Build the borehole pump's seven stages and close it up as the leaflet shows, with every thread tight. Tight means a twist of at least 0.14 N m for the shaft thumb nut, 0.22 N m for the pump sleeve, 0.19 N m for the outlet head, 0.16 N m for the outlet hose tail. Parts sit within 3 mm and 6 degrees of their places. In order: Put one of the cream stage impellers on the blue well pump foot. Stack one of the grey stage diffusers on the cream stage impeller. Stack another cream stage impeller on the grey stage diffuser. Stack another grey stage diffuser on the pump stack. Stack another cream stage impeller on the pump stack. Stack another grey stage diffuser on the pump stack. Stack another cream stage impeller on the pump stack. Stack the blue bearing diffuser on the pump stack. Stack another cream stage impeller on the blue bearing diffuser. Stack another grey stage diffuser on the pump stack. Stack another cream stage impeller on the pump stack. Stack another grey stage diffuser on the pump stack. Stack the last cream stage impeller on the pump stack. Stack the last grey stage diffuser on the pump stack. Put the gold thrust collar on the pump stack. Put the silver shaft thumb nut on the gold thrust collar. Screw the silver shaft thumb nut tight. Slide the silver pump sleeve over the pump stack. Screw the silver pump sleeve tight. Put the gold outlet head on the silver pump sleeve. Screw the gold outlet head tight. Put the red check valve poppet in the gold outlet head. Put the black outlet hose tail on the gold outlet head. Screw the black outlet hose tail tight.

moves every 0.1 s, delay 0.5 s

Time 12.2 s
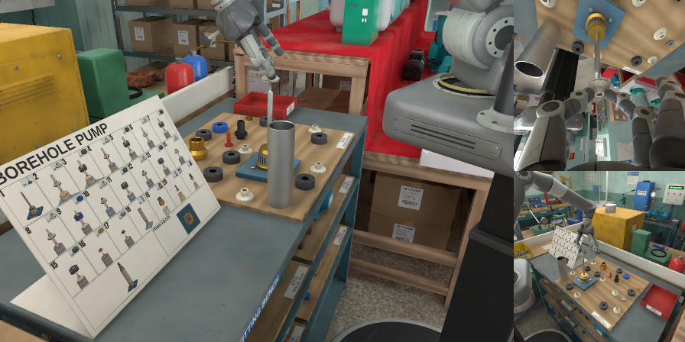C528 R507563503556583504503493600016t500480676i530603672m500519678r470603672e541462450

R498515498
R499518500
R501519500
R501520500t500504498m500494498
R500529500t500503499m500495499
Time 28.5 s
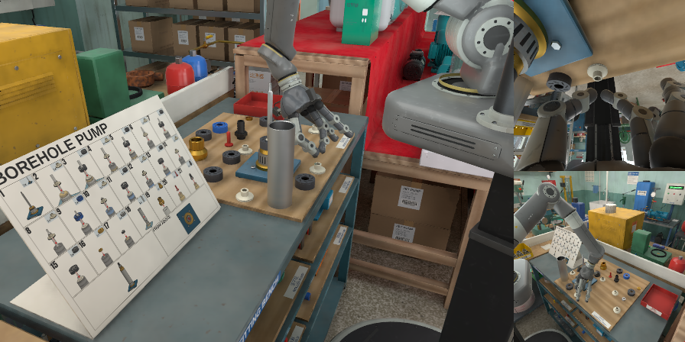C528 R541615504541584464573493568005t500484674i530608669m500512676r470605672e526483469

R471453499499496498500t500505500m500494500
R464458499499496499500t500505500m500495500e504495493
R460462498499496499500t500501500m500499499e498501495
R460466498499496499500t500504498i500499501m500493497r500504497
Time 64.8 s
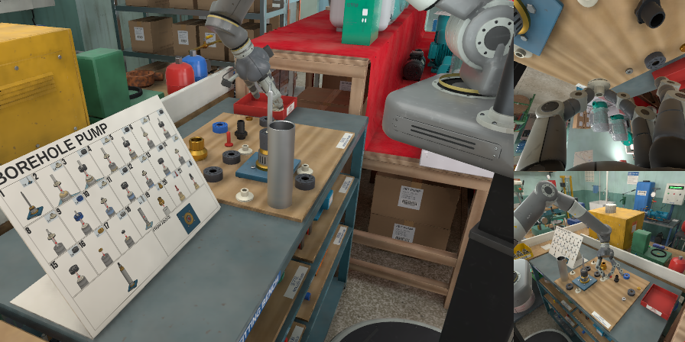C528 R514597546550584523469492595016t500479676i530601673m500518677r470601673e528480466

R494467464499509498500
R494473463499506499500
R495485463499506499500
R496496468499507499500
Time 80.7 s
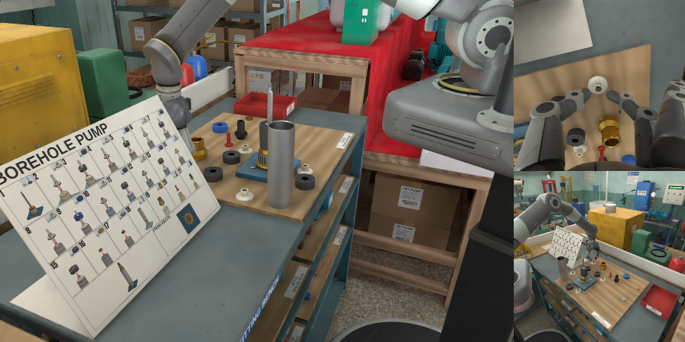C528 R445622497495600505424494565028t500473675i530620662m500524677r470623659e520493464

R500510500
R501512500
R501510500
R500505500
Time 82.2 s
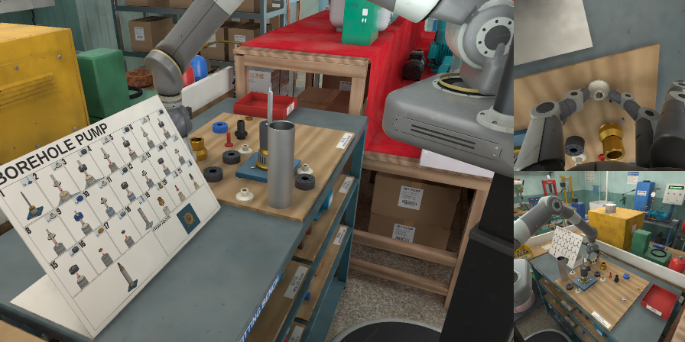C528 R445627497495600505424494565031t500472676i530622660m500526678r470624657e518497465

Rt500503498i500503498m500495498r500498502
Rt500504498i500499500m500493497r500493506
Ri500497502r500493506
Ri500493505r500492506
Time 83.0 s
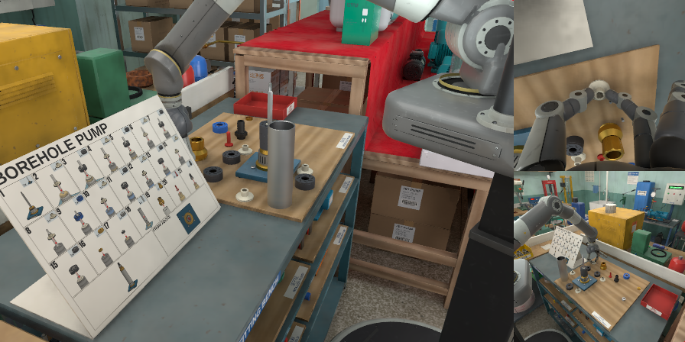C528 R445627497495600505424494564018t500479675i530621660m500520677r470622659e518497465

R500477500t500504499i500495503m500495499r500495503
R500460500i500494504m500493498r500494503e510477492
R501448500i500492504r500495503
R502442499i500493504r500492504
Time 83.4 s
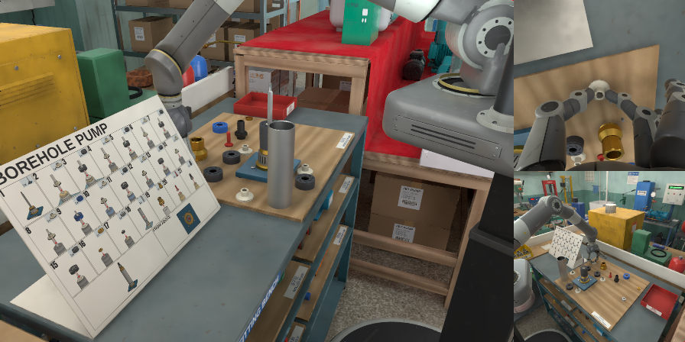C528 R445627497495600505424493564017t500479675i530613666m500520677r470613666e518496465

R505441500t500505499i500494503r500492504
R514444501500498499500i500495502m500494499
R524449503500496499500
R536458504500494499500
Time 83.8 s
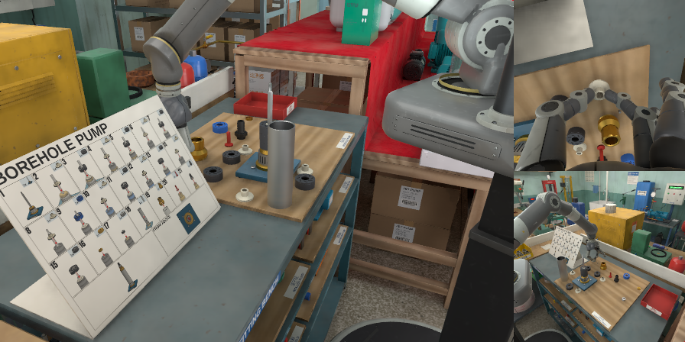C528 R445618497495600505424493564016t500480675i530606670m500519677r470606671e521490463

R546467506500491499500t500505498m500492497
R552473506500490499500
R554477505500490499500
R555479505500491498500
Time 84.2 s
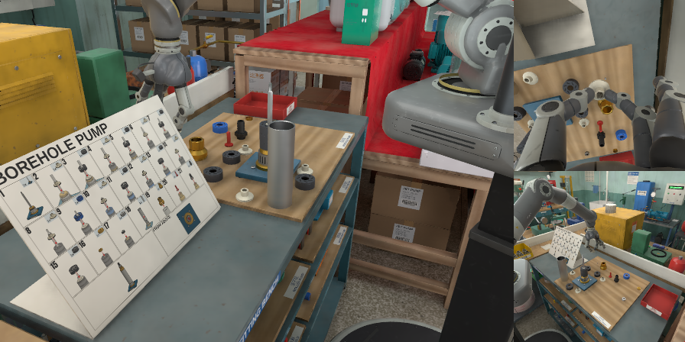C528 R446595497495600505423493564015t500480675i530599674m500518677r470598674e530475460

R555479505500491498500
R554479505499490499500
R553480506499490499500
R547485505500491498500
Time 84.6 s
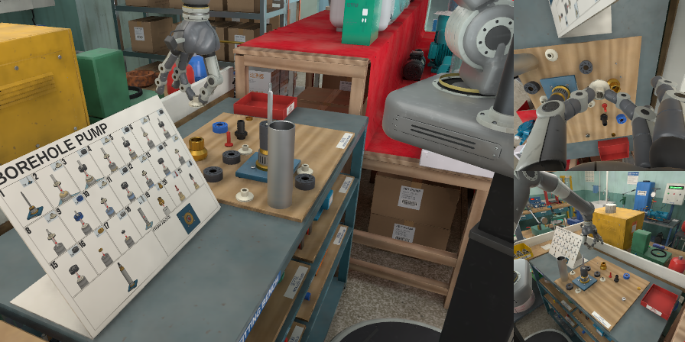C528 R466576499493600505416492554015t500480676i530596675m500518677r470597675e547458460

R537490503500492498500
R524498503
R513503502
R505504501
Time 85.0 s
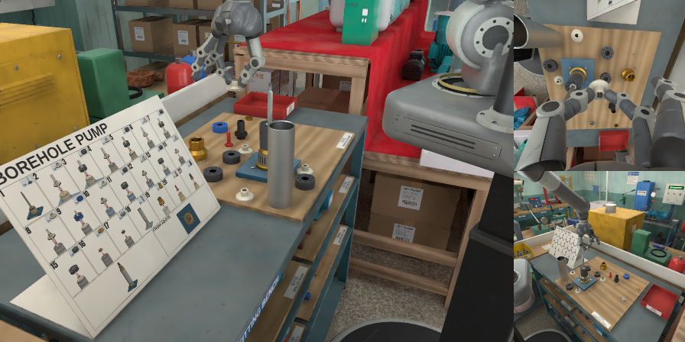C528 R490567501493600504409492541015t500480675i530596675m500518677r470597675e568446460

hold
hold
hold
hold
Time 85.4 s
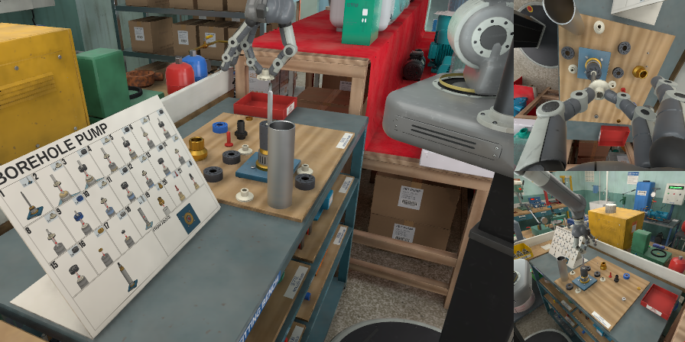C528 R507562502493600503405492531015t500480675i530596675m500518677r470597675e582441458

hold
hold
hold
hold
R502503500500496500500
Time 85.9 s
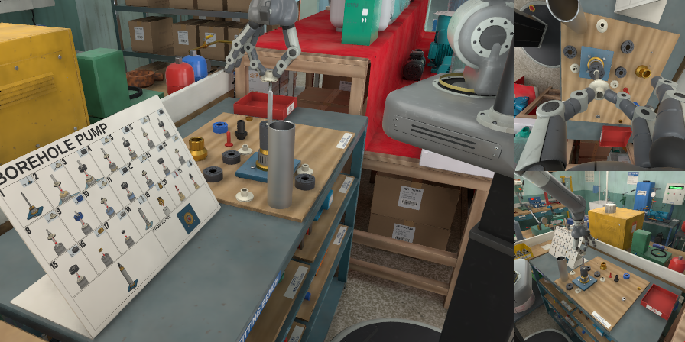C528 R508563503494600503405493531015t500480675i530596675m500518677r470597675e582441458

R503507499501493501500
R502513500
R501516500500499500500
R500518500
R500519500
R500524500
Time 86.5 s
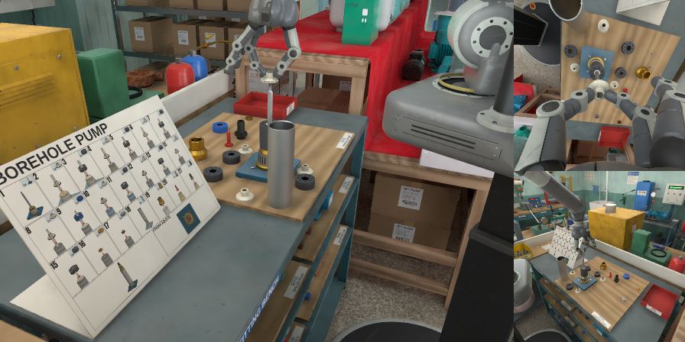C528 R508564503494600503404493527015t500480675i530596675m500518677r470597675e582441458

R500530500
R500533500
R500531500e479509505
R501523500
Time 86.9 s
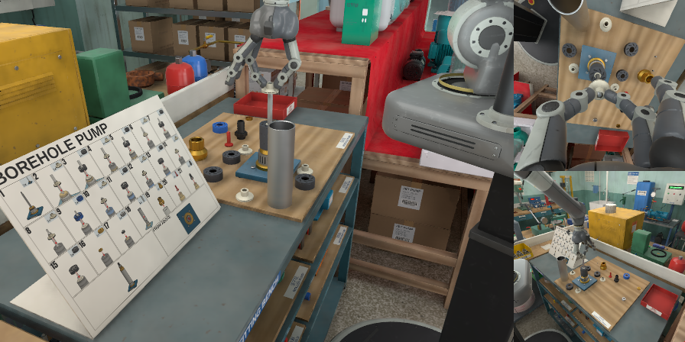C528 R508572503494600503403493525015t500480675i530596675m500518677r470597675e579442460

R500515500
R500511500
R501509500
hold
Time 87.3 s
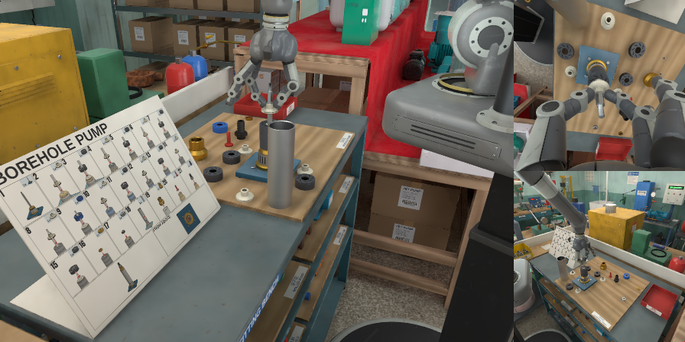C528 R508585503494600502403493525015t500480675i530596675m500518677r470597675e571445463

hold
R500502500
hold
Rt500504499i500501500m500495499
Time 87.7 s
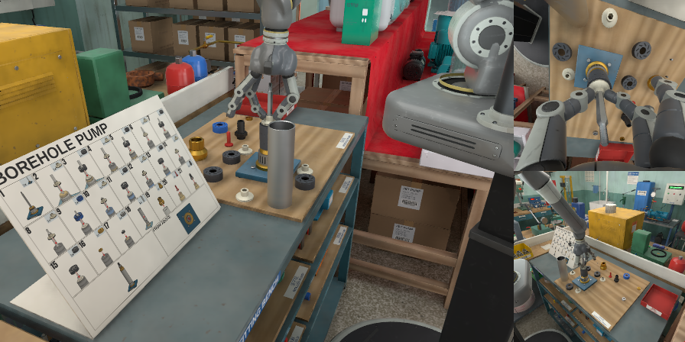C528 R509592502494600503403493525015t500480675i530596675m500518677r470597675e565448464

Rt500501500m500498500
R500502500500499500500t500499500i500499500m500501500
Rt500498500i500499500m500502500
R500501502t500496500m500504500
R501498509t500495500m500505500
R501494519t500494500i500508496m500505501r500508496
R496493534500501500500t500493500i500515492m500505501r500517490
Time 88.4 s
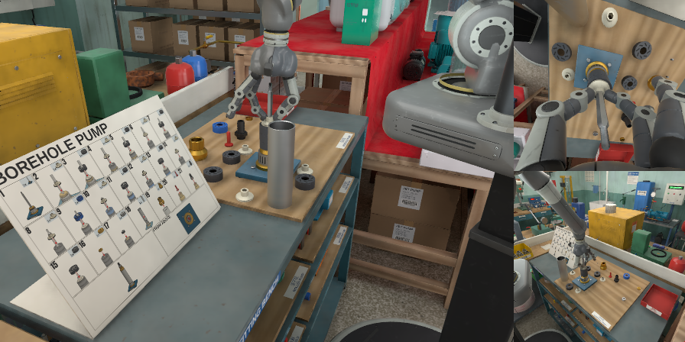C528 R509592502493600503403493525015t500480675i530597675m500518677r470597675e564448465

R489495546i500517490m500505501r500519488
R481501549500501500500t500494500i500518488m500506500r500517488
R475506548500502500500i500514490r500511492
R472510546t500495500m500505500r500507494
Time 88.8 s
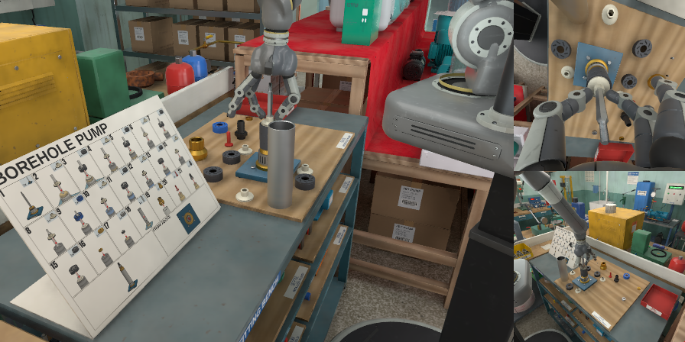C528 R509592505493600503403493524024t500476675i530596675m500523677r470597675e565448465

R471512545500501500500t500496500i500505496m500504500r500504497
R471513544500501500500t500495500m500505500
R470512544500501500500t500496500m500504500r500501499e474534523
R470512544501502500500t500495500m500505500e476537523
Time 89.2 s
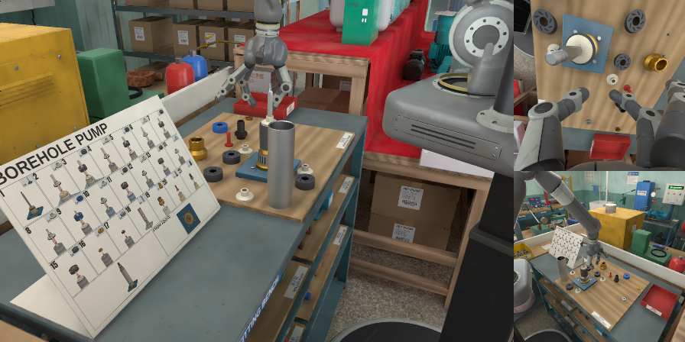C528 R503591525494600503404493526037t500469676i530617663m500529678r470619662e560452474

R470512543t500496500m500504500e480539525
R471513544501501501500t500495500m500505500r500501499e482543527
R472516543501501501500t500496500
R476524537501501500500t500495500m500504500
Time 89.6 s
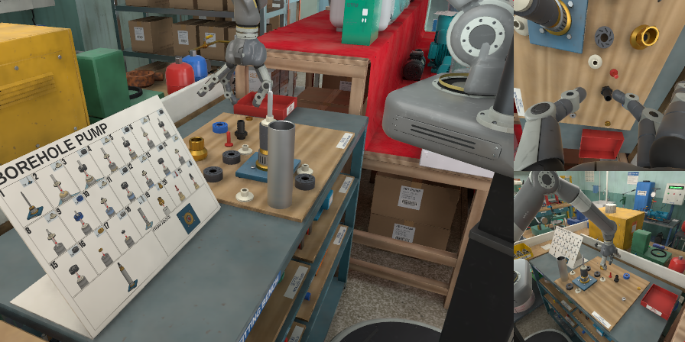C528 R490596545495600502404495527047t500464676i530625657m500534678r470625657e549466486

R481530529
R487535519501501501500
R492535511
R496527505
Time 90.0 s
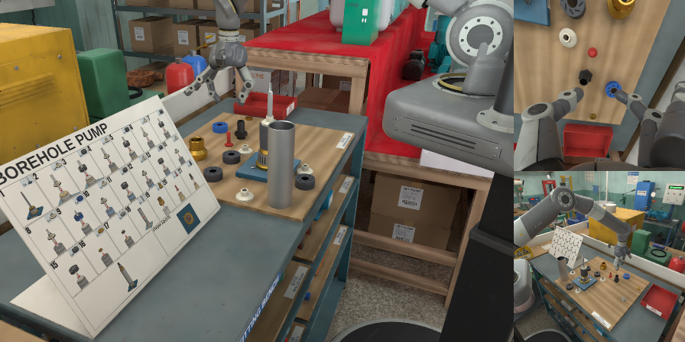C528 R478601562496600502404496529056t500460676i530625657m500539678r470624657e539484497

R498517501
R500507500
R500501500500500501500
hold
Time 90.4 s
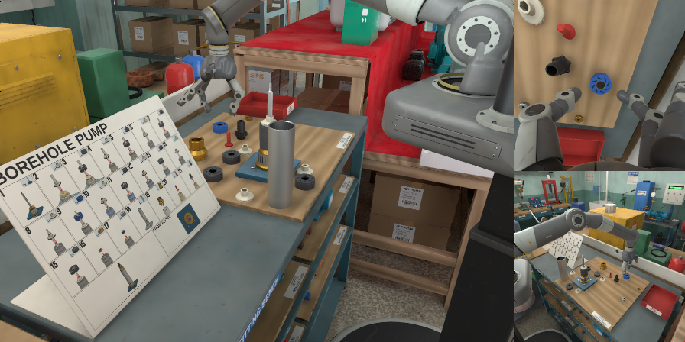C528 R470616576497600502405497531063t500456676i530625657m500542678r470625657e534507507

R500500500
hold
hold
R500503500
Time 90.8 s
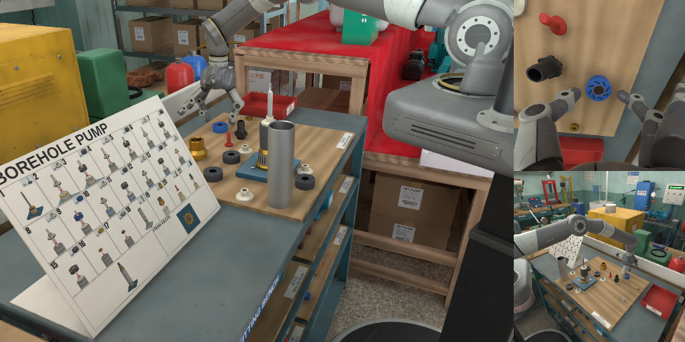C528 R469622576496600502405496531064t500455676i530625657m500542678r470625657e533514509

R501507500t500501500m500499500
R501511500
R500512500
R500509500
R500505501
hold
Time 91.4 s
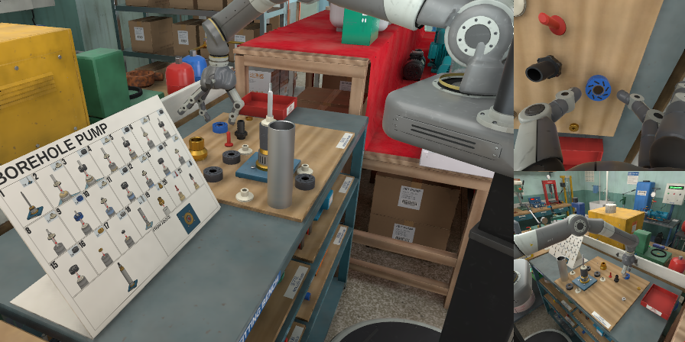C528 R469623577496600502405495531064t500455676i530625657m500542678r470625657e533514509

R501501500t500504500m500496500
Rt500505500m500495500
hold
R500499500500499500500t500505500m500495500
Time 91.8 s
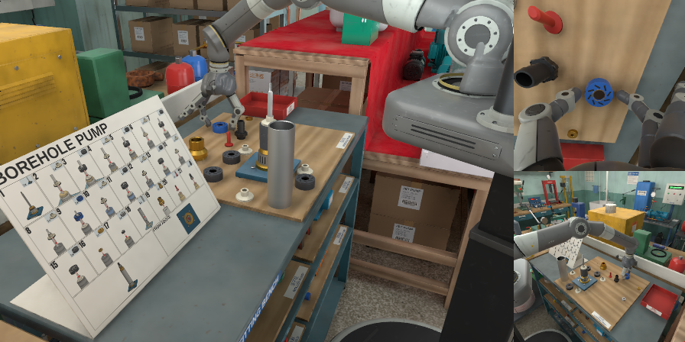C528 R469627577496600502405495531063t500456676i530625657m500542678r470625657e533517510

Rt500505500m500495500
Rt500505500m500495500
R500500500t500501500m500501500
Rt500503500i500499501m500495499r500499501
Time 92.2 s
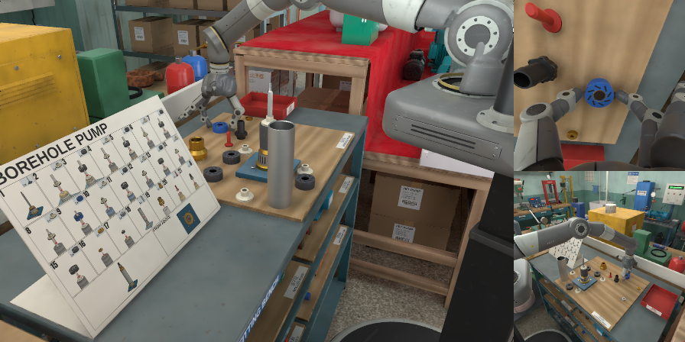C528 R469628577496600502405495531057t500458676i530625657m500539678r470625657e533517510

Rt500506498i500495504m500489497r500494505
R500499500t500509498i500493506m500484496r500493506
R501491499i500493506r500492506
R502480496t500510498i500492506m500485497r500492506
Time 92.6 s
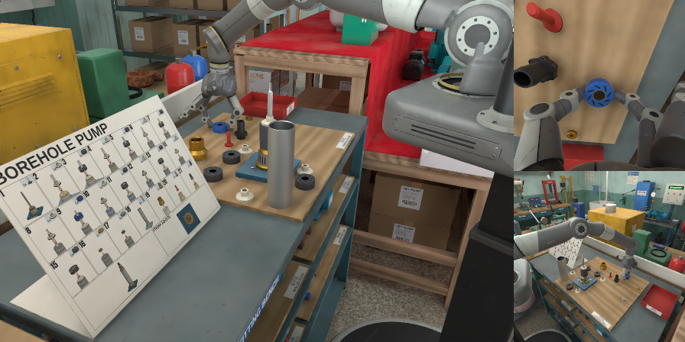C528 R469628577496600502405495530049t500463676i530625657m500535678r470625657e533517510

R507467487i500492506r500492506
R512459478i500492506r500492505
R515457471i500492505r500492505
R517459467i500494504r500492505
R518461466r500492505
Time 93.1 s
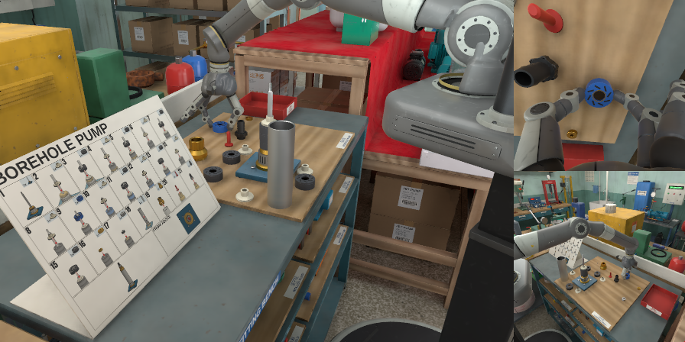C528 R469626577496600502405495530046t500464676i530619662m500533677r470618662e533516510

R520461466i500496502r500492504e515454470
R520462465i500498501r500493503
R519463465i500498501r500495502
R519465464i500497501r500497502
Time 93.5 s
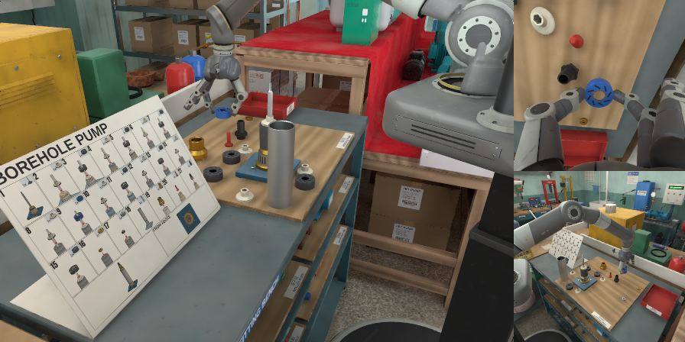C528 R474610568495600503405494530046t500464676i530609670m500533678r470608669e536495503

R520467462
R521469460i500497501
R522470459i500496502r500499500
R523473459i500495502
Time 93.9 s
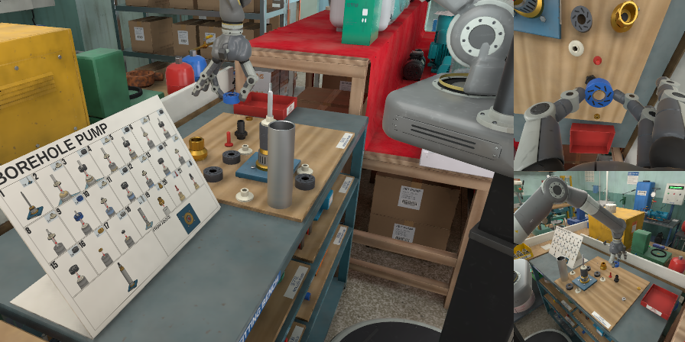C528 R481595555494600503405494530046t500464676i530604673m500533678r470599674e543473490

R523475458
R522478457
R522480457
R520485463
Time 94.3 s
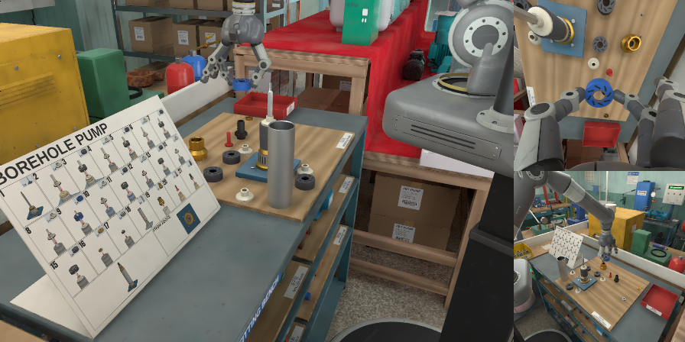C528 R491578536494600503405494530046t500464676i530600674m500533678r470595676e555457477

R516490470
R509498481
R504504490
R502504496
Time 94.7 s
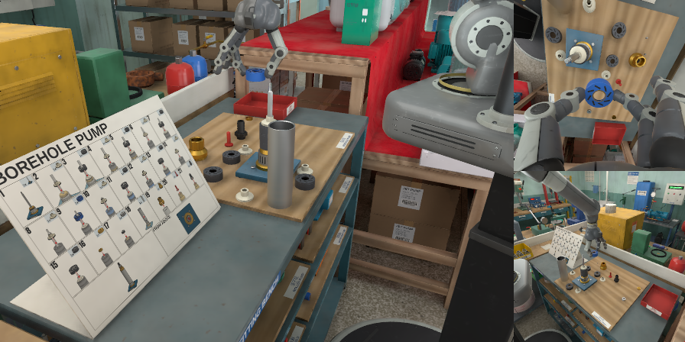C528 R501567517495600503405494530046t500464676i530595676m500533678r470595676e570446465

hold
hold
hold
hold
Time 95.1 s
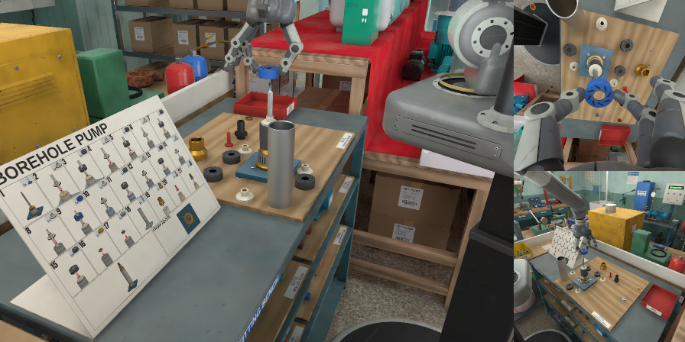C528 R507562504495600503405494530046t500464676i530595676m500533678r470595676e581441459

hold
hold
hold
hold
